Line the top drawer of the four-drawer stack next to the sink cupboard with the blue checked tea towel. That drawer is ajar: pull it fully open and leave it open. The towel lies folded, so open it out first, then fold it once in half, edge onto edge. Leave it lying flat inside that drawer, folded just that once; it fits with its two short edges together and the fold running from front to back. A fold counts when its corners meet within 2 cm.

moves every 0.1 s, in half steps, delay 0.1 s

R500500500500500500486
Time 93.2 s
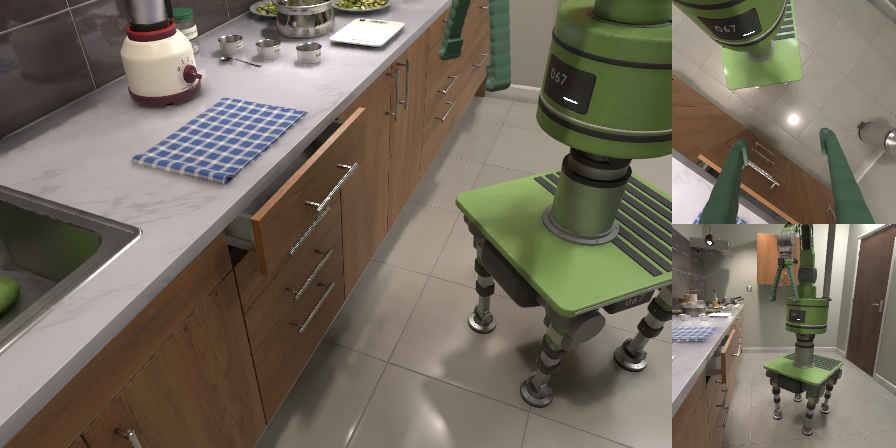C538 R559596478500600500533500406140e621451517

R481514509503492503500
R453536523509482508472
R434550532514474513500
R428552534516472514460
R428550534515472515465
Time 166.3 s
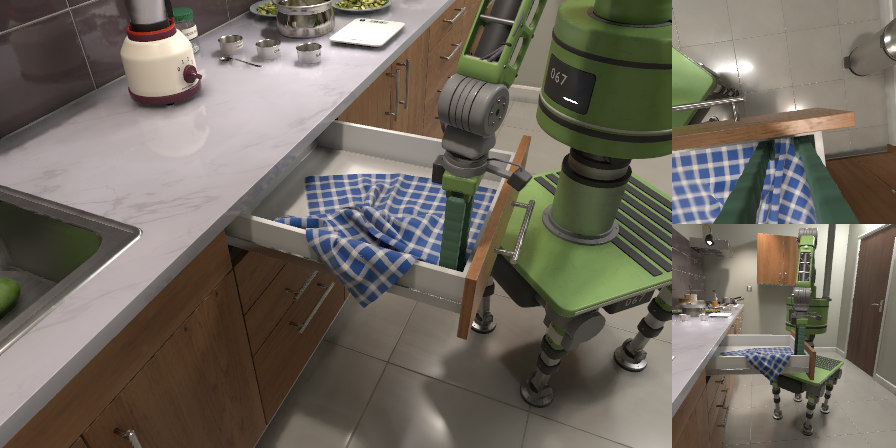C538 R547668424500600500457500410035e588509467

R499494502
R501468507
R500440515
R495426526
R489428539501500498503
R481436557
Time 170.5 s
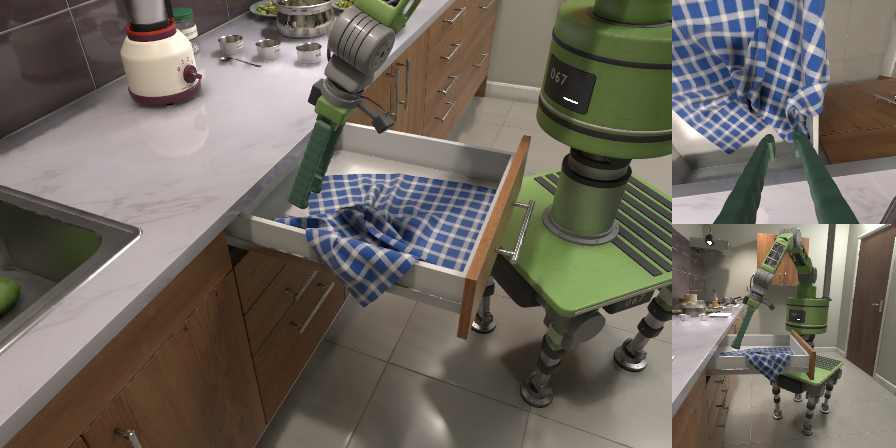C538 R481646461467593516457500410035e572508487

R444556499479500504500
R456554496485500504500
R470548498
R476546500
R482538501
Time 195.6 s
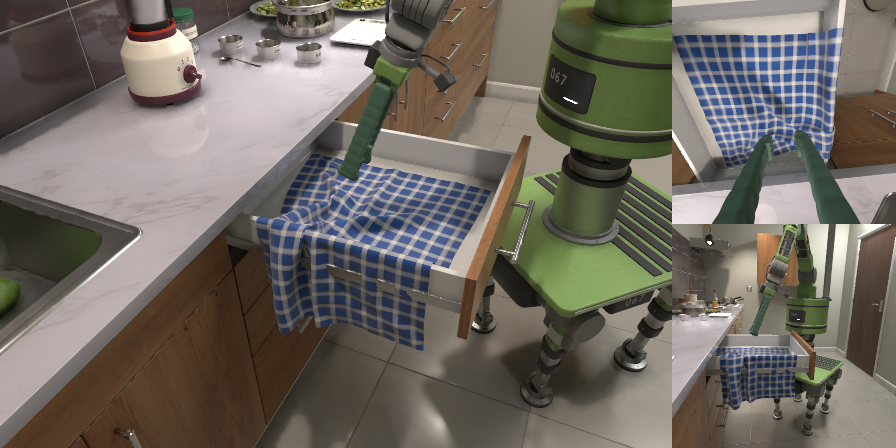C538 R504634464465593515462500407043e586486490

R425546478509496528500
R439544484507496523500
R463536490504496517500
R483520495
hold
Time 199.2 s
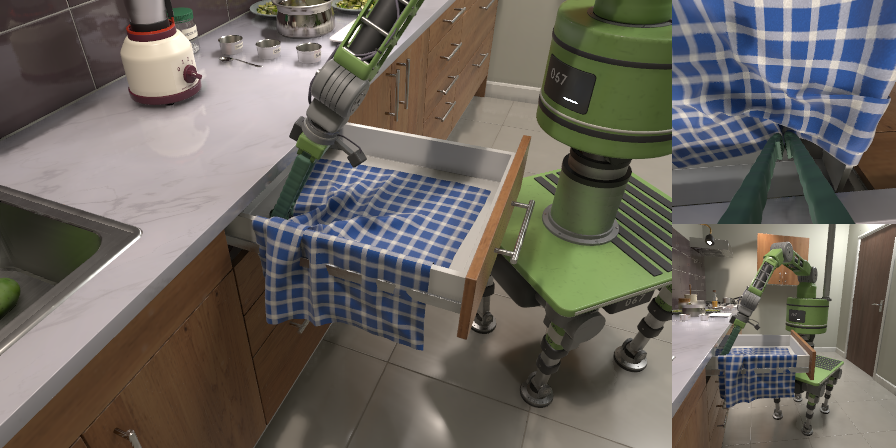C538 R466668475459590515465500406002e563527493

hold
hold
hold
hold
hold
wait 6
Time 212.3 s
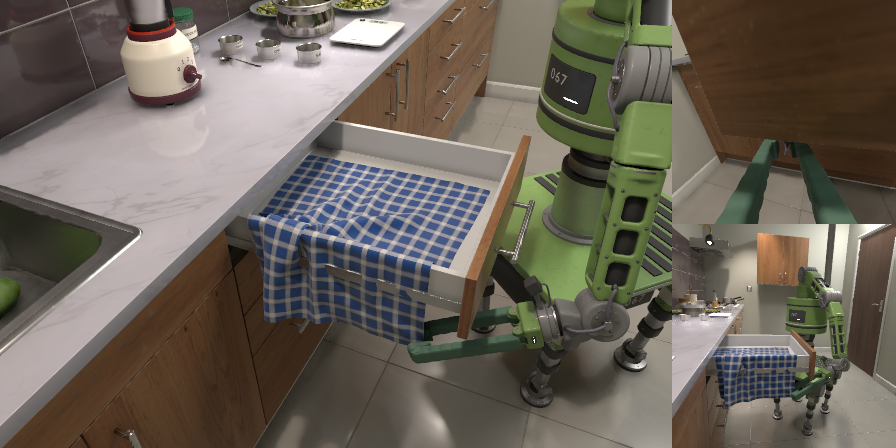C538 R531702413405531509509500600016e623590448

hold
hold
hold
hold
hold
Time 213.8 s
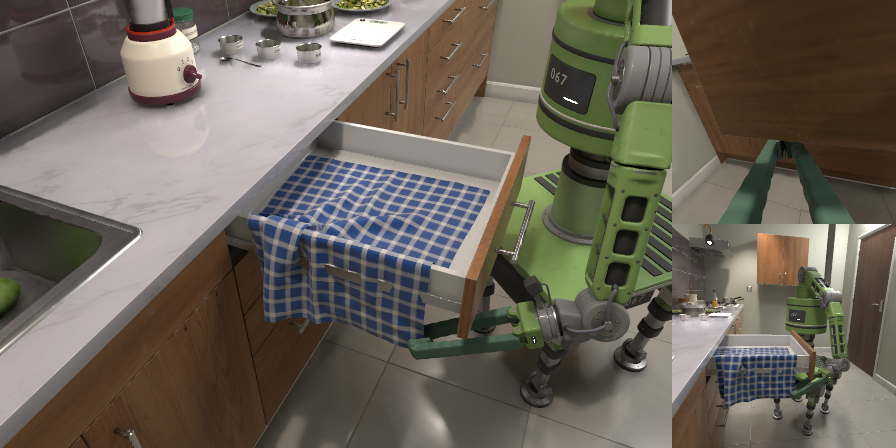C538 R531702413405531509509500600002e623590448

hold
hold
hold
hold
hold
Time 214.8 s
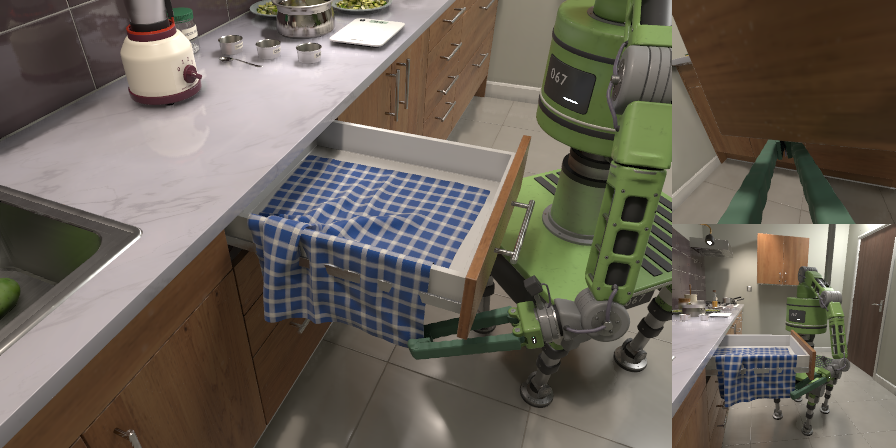C538 R531702413405531509509500600002e623590448

hold
hold
hold
hold
hold
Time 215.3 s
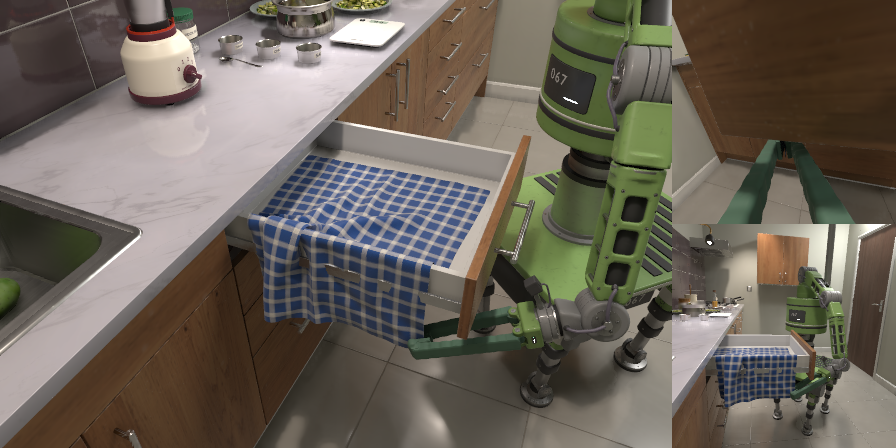C538 R531702413405531509509500600002e623590448

hold
hold
hold
hold
hold
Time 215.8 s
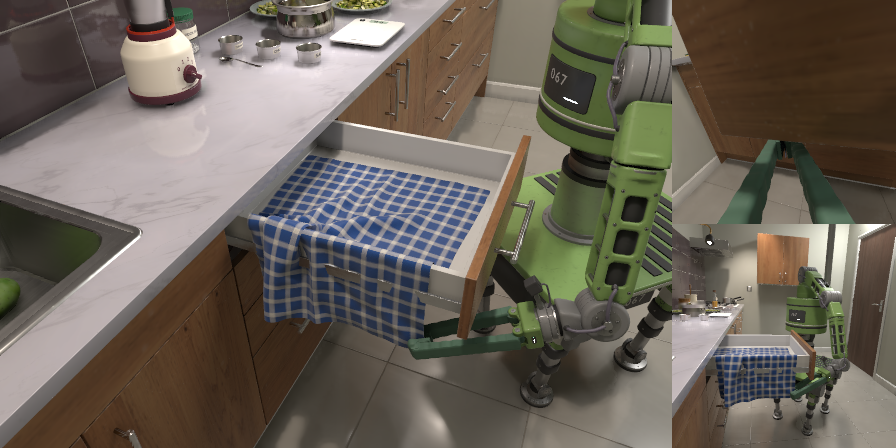C538 R531702413405531509509500600002e623590448

hold
hold
hold
hold
hold
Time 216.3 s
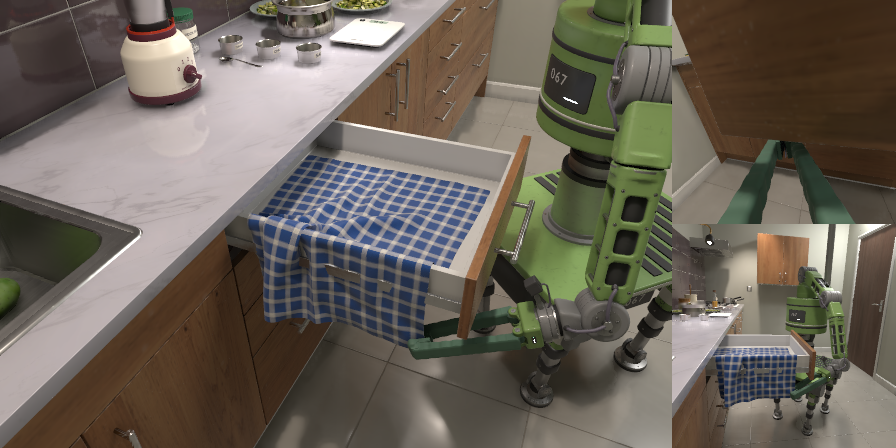C538 R531702413405531509509500600002e623590448

hold
hold
hold
hold
hold
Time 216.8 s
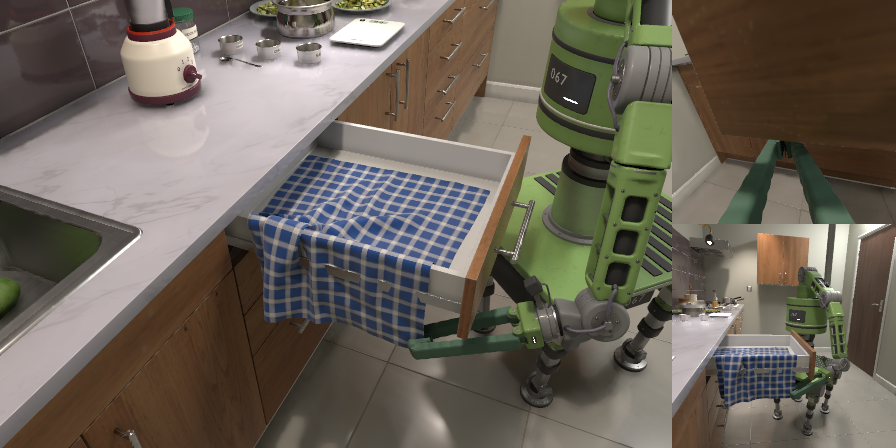C538 R531702413405531509509500600002e623590448

hold
hold
hold
hold
hold
hold
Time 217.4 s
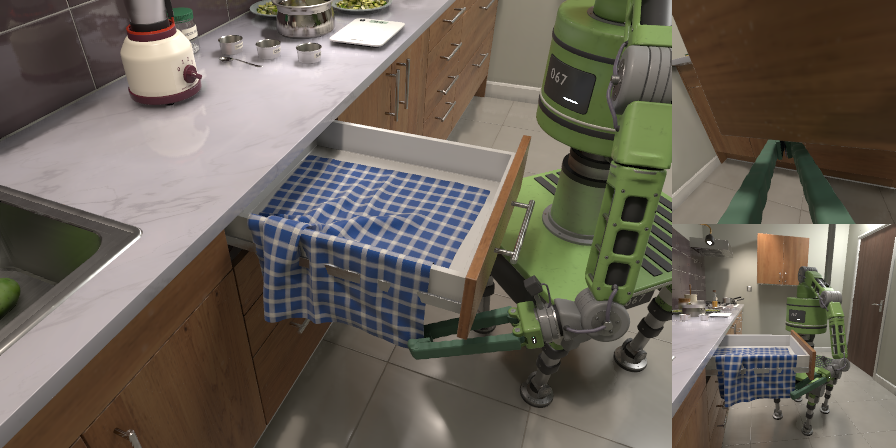C538 R531702413405531509509500600002e623590448

hold
hold
hold
hold
hold
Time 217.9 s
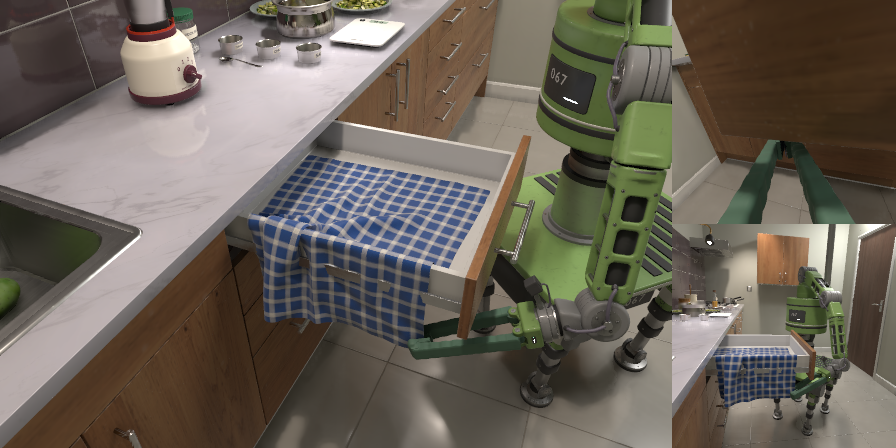C538 R531702413405531509509500600002e623590448

hold
hold
hold
hold
hold
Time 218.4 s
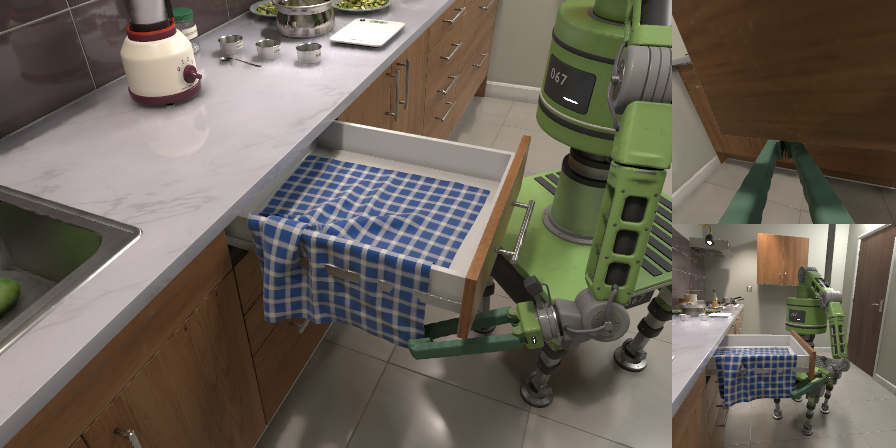C538 R531702413405531509509500600002e623590448

hold
hold
R504496460487502499500
R510492423476504496500
R514486414469506495500
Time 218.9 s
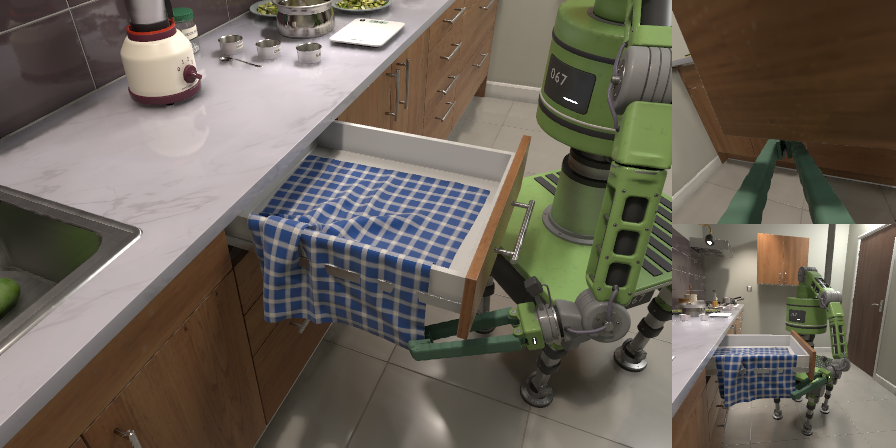C538 R531701410405531508510503599002e624591448

R512482422465504496500
R512480433465506496500
R514478443465508496500
R512474453465510496500
R508470462463510495500
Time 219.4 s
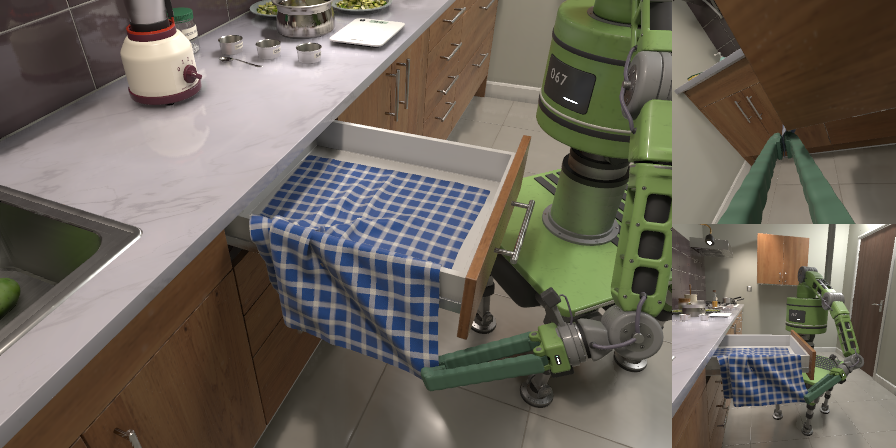C538 R535697391407537504518533593002e628592447

R507466470465512496500
R504458476466514494500
R503452484468516493500
R500446491469518491500
R496442498469520491500
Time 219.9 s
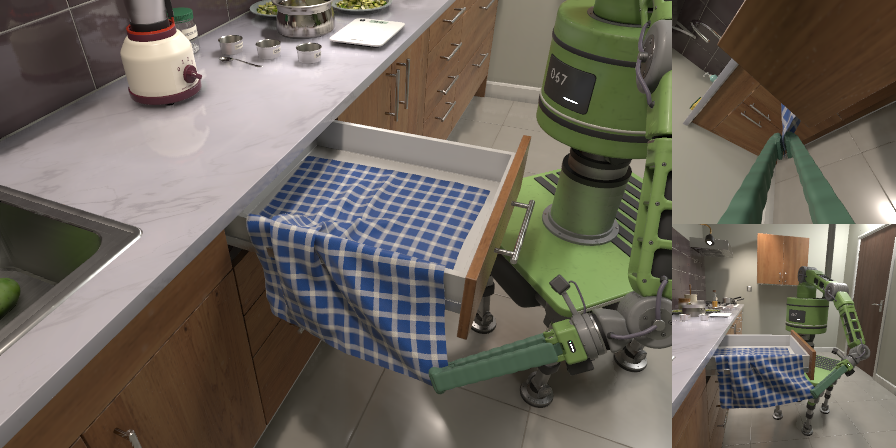C538 R537686383410543501529560574002e628577441

R495440502469522491500
R494438504471522492500
R494436504471522492500
R495438507471522492500
R494440508471522492500
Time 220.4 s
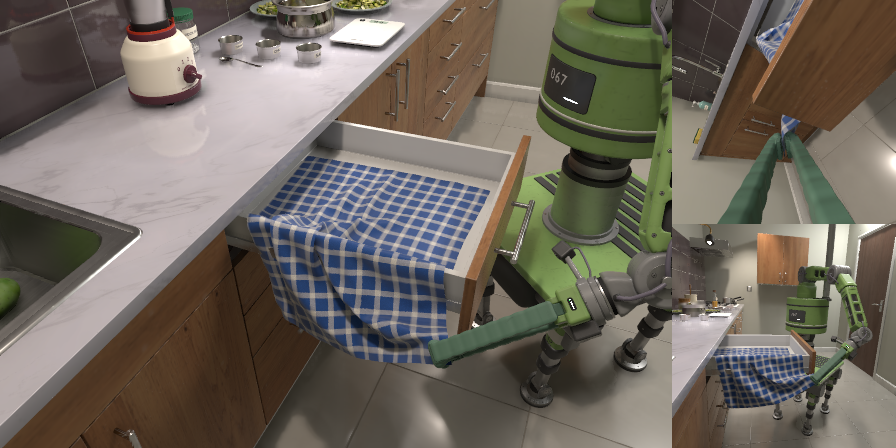C538 R535670383414551503546575547002e624553438

R495442511471522492500
R494442513473524492500
R494444513474524491500
R494448513474524491500
R495448515473526492500
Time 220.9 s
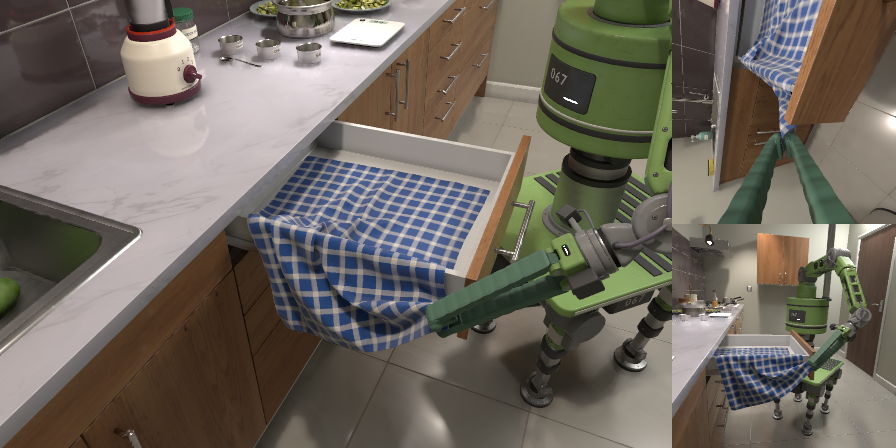C538 R534654386419558505558580515002e621532440

R494448519473526492500
R494450519474526491500
R495452522474526491500
R495454522475526491500
R495456522476526490500
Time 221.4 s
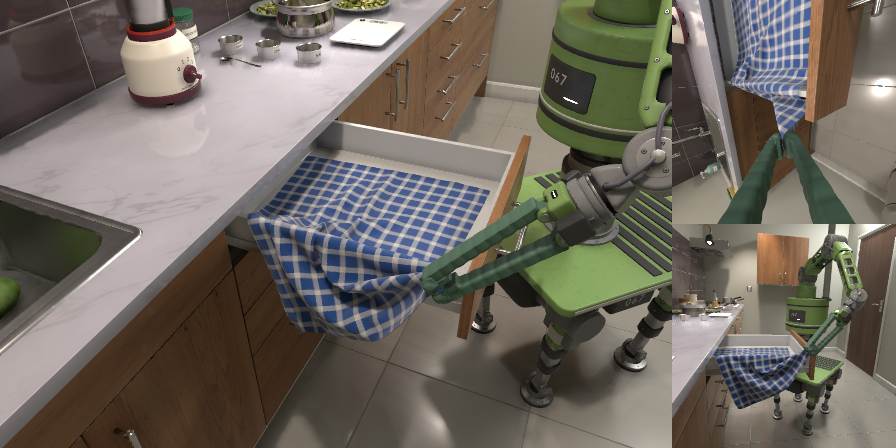C538 R533640391425566507564574480002e618515446

R496456524476526490500
R495456526475528491500
R497458527477528492500
R499462528478528490500
R502464529478530490500
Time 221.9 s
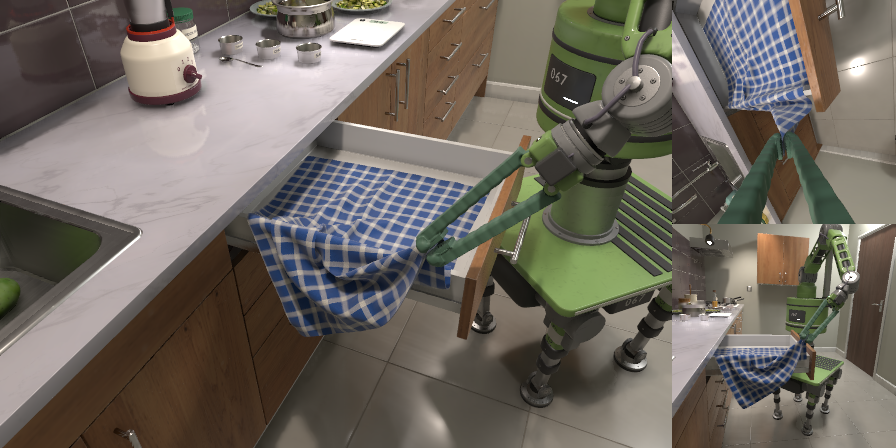C538 R531628397433574508560561448002e616500454

R503466532478530490500
R505468533480530491500
R507472534480530491500
R511474535480530491500
R512476538482530490500
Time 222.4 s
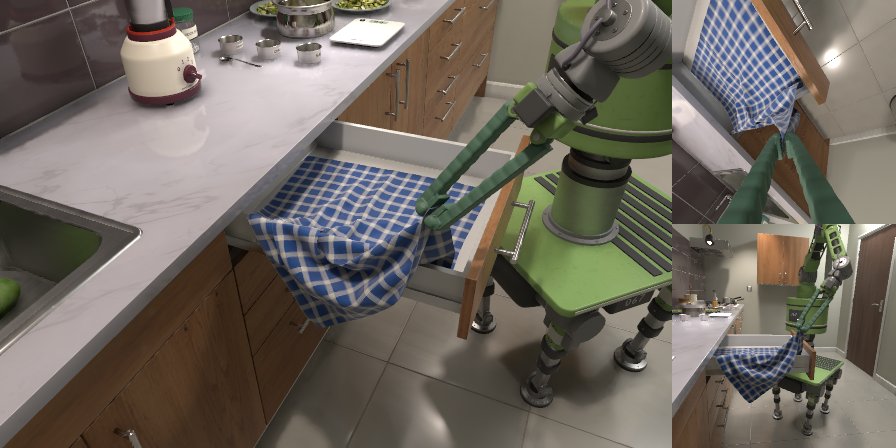C538 R532619406442581509546543422002e614488462

R513480541482532490500
R515482541482532490500
R519484541485532489500
R520486544485534489500
R522490545485534489500
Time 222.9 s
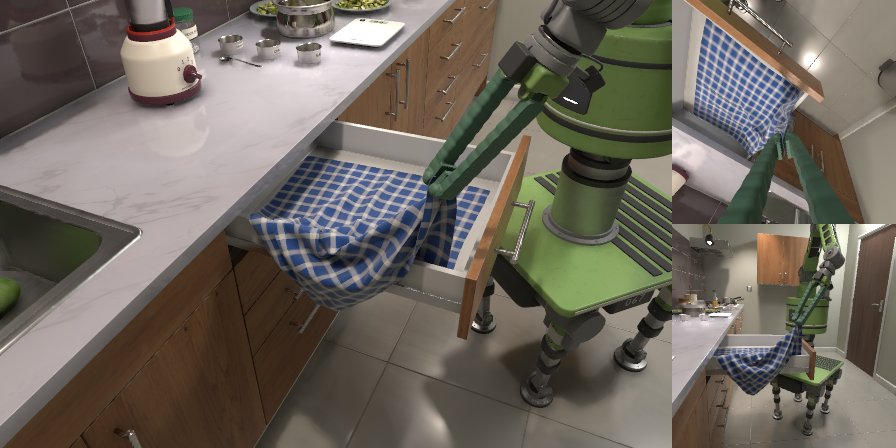C538 R537614417452587510524525406002e614479471

R521492546485532489500
R523494547487534490500
R523496543489532491500
R513498525494520493500
R505498509
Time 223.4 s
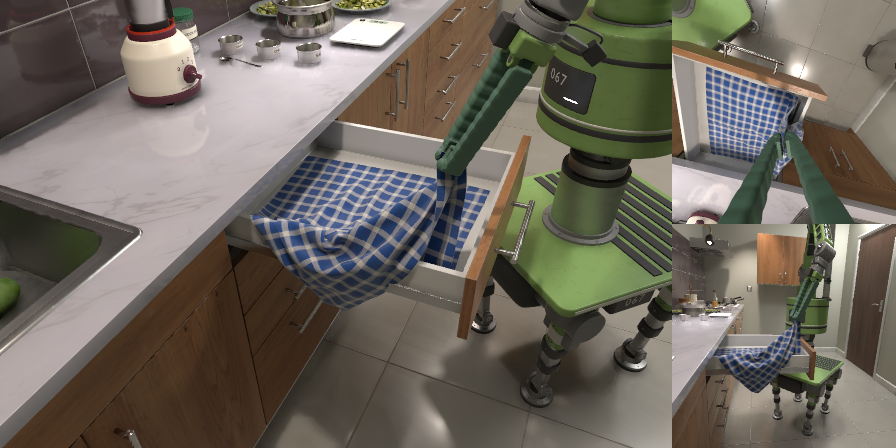C538 R543612429463592511495510401002e614471480

hold
R500502500500500500500
hold
hold
hold
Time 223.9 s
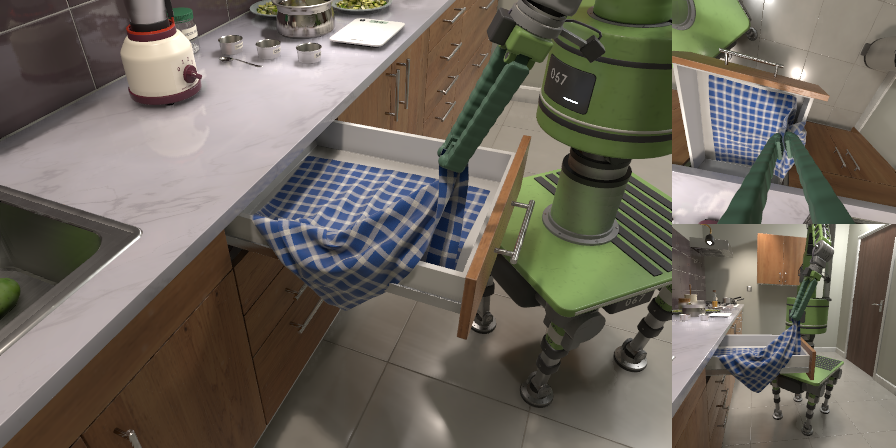C538 R543612431465593512492509401002e614471480

hold
hold
hold
R509500519495514496500
R520502539490528493500
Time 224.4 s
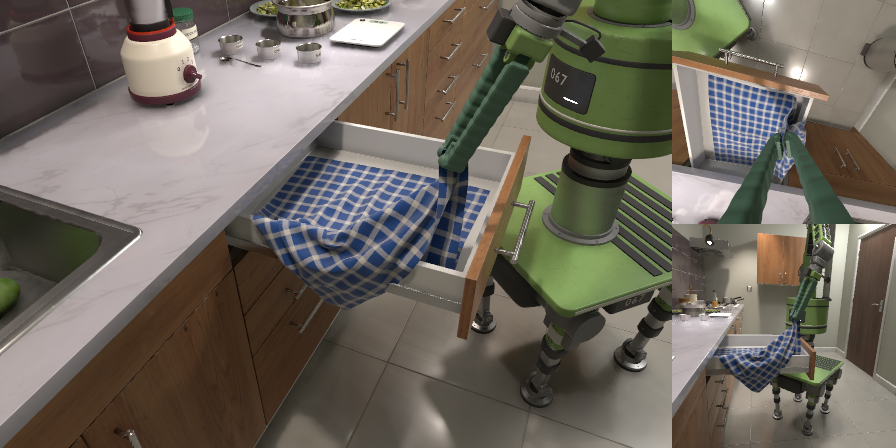C538 R543612430465593512492509401002e614471480

R524504550487534490500
R524508550489536491500
R523514547491536490500
R523516547491536490500
R524518550491536490500
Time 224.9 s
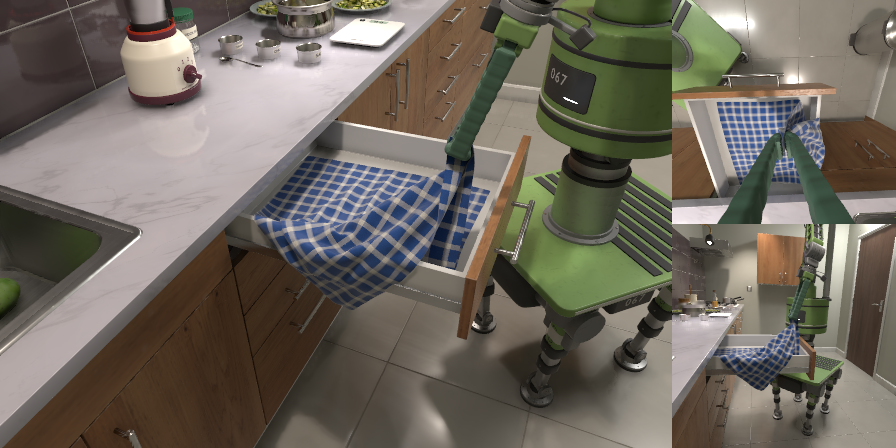C538 R549614442475596511464501407002e613467487

R524524550492536492500
R522528549494536493500
R524532550495536491500
R524536550497536492500
R523540547497536492500
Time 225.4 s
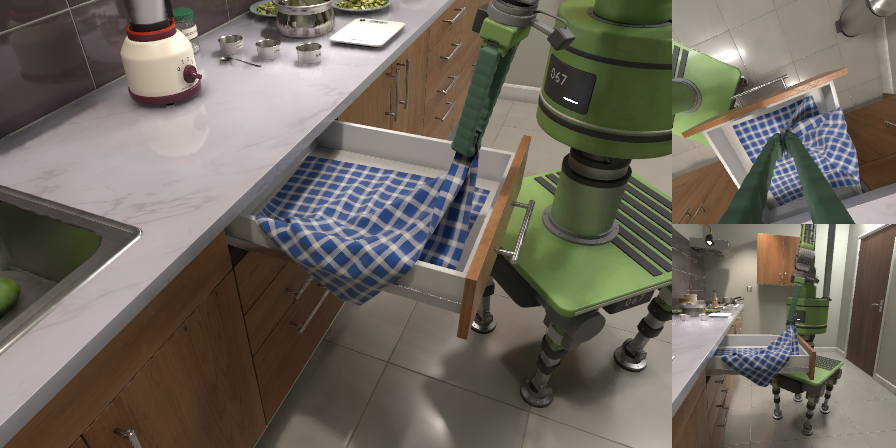C538 R555621456486598511434499425002e610465492

R523542547497536492500
R524544550500536491500
R523546552500536491500
R524550550499536493500
R527556553501536494500
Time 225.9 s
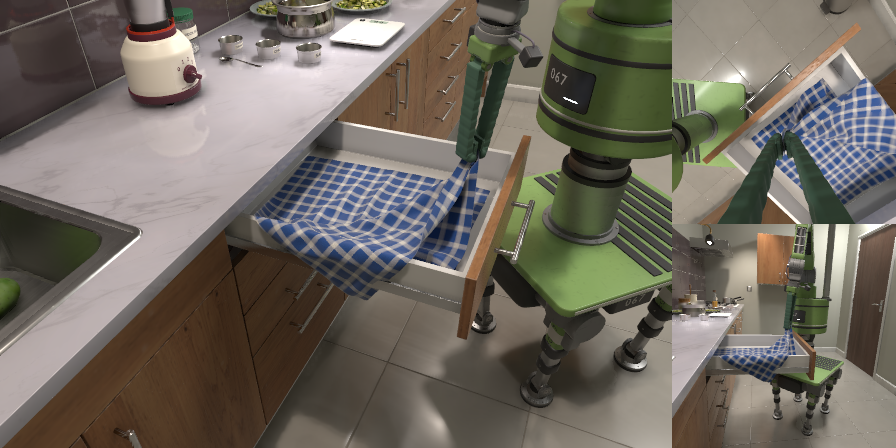C538 R562632470498599512413504451002e603469494

R528562556502536495500
R527574553503534497500
R527584553505532498500
R527586549507528499500
R524582541506522501500
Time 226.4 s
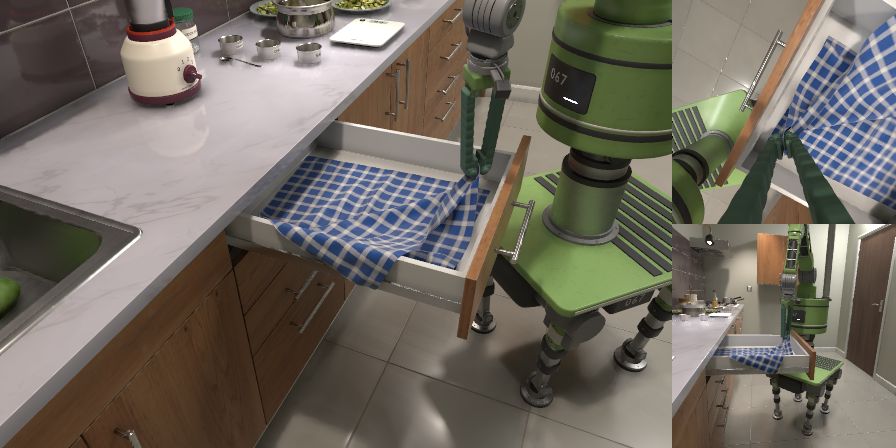C538 R569651484506599513402509482002e591479493

R515564526505512502500
R508544512501504503528
R503522503
hold
hold
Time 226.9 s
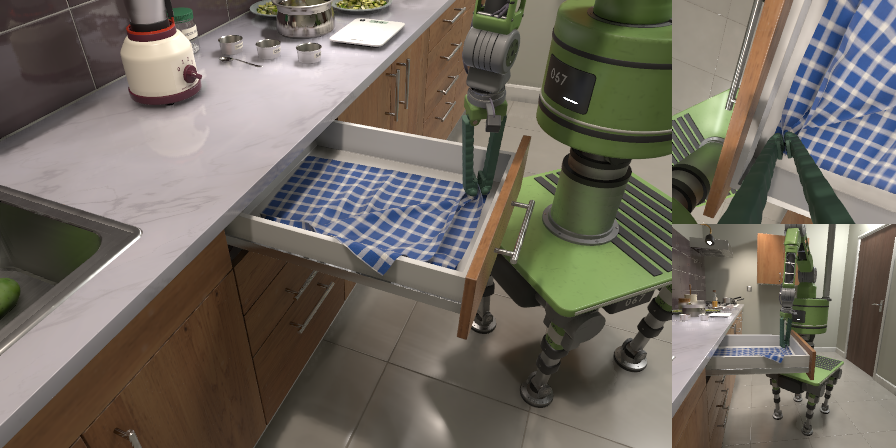C538 R573667491508599515401509493002e582490489

hold
hold
hold
hold
hold
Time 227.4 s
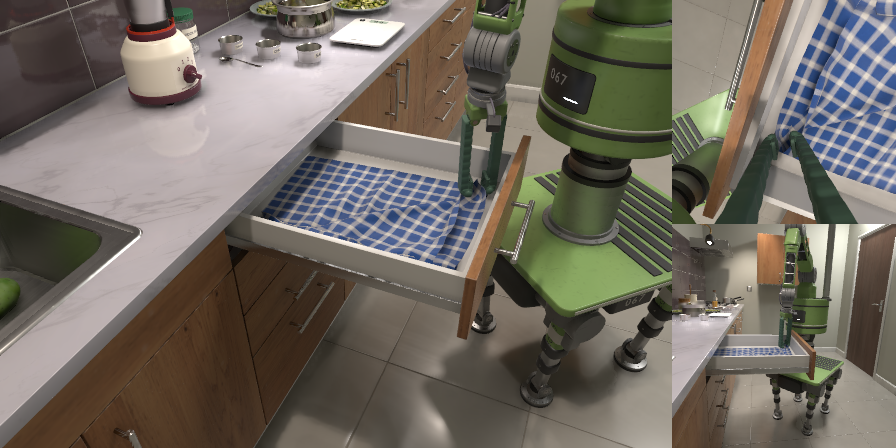C538 R572666491507599515401509493028e582490489

hold
R500496500
R500474500
R496448498
R490430493498494499500
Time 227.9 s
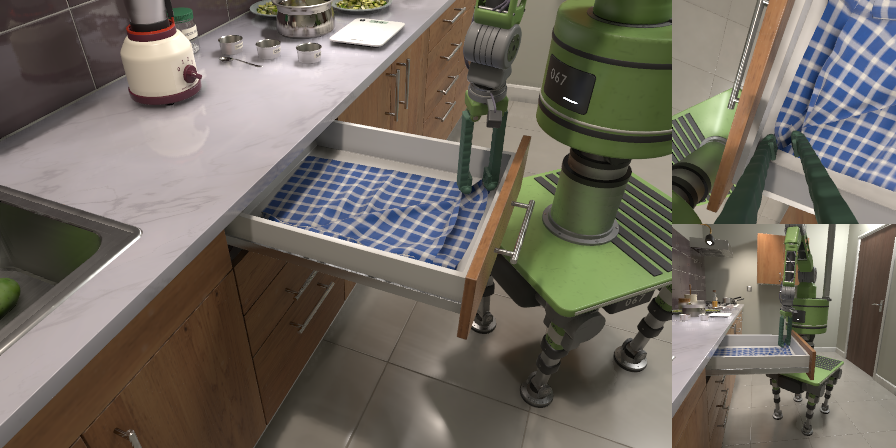C538 R572663490507599515401508493030e584488490

R481428488496486500500
R469434482493478501500
R458440477490472502500
R450446474488468501500
R448448473488466501503
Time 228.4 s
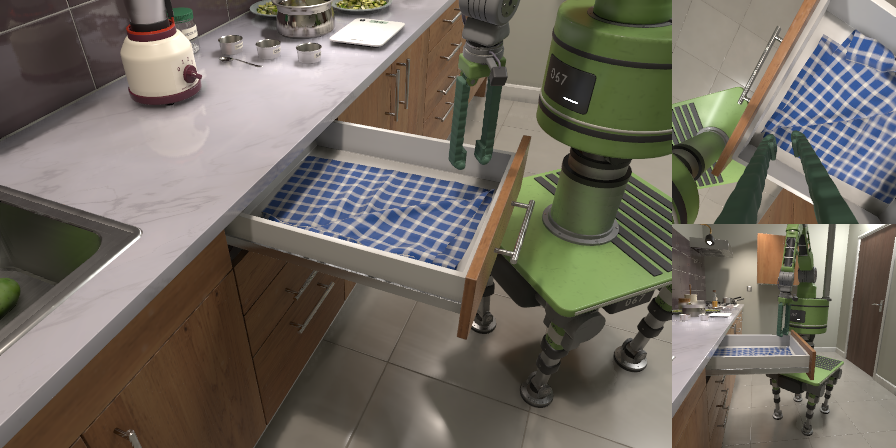C538 R564644486503600509404505474030e593474498

R448450473490466502500
R449454471490466502508
R447460470493466501500
R447464472496464500514
R447468470497464501500
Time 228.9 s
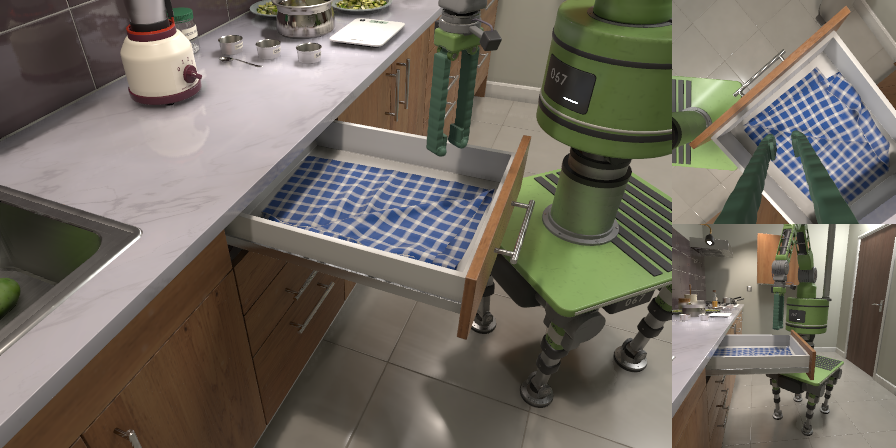C538 R550632478500600501417501444034e596469504

R447472470497464501512
R447474470498464499500
R446476470500466500508
R446476468500466500500
R450478469499466502506
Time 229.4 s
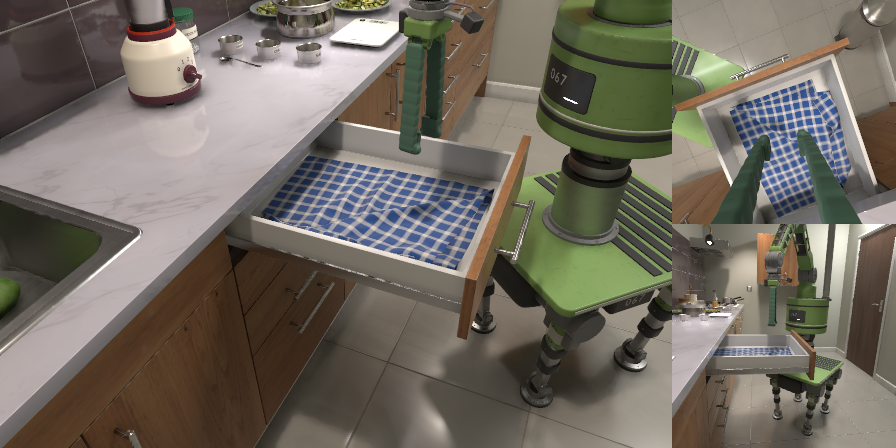C538 R536624470500600500441501420056e593471503

R456490476499472502500
R468500484499480502500
R484504491500490500500
hold
hold
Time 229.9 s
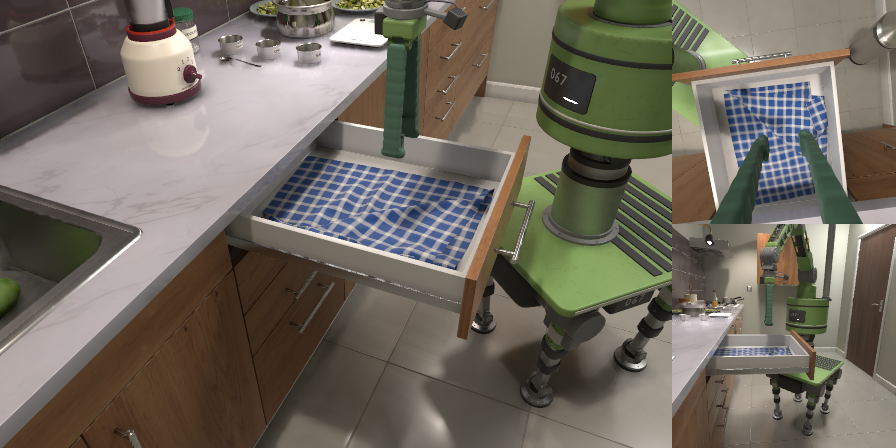C538 R527622465501600500457501410060e589475501

R500500500499500502500
hold
hold
R500510491500516500497
R497518481502530501500
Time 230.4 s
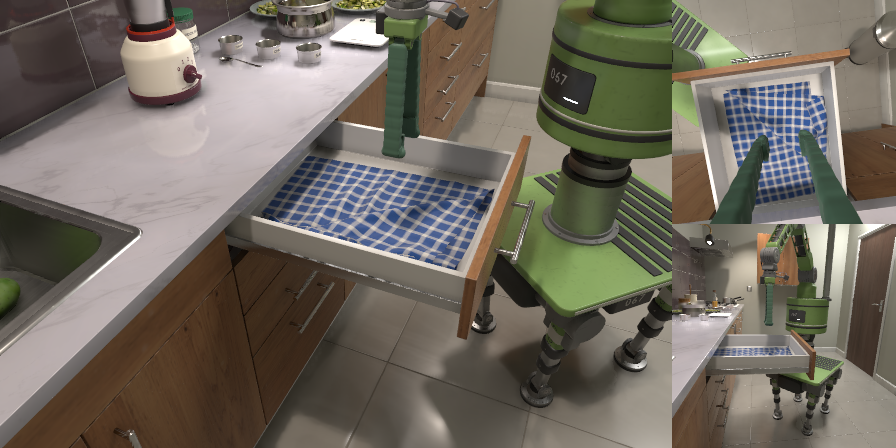C538 R527623465500600500456500410060e589475501

R496522479502536501500
R496520479501536503490
R497522481501536503500
R496522479502536501489
R496522479502536501500
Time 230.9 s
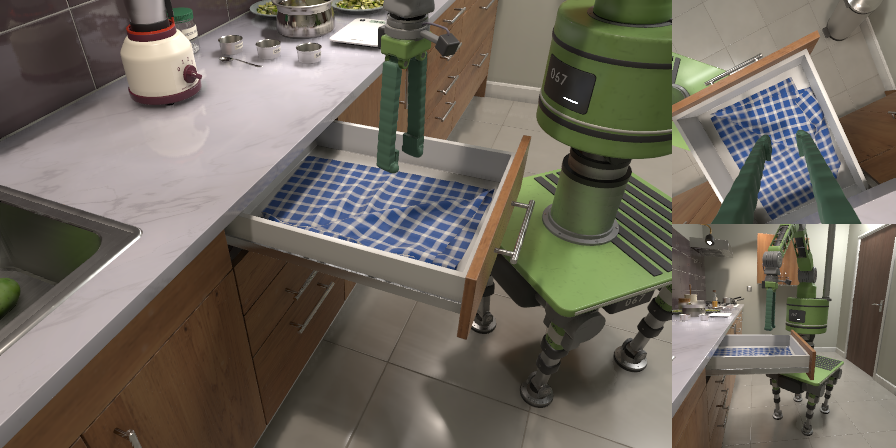C538 R527629459499600502428501430048e587480496

R498520479501536503496
R498520479501536503500
R498522479501536503497
R496522479502536501500
R498520479502536501496
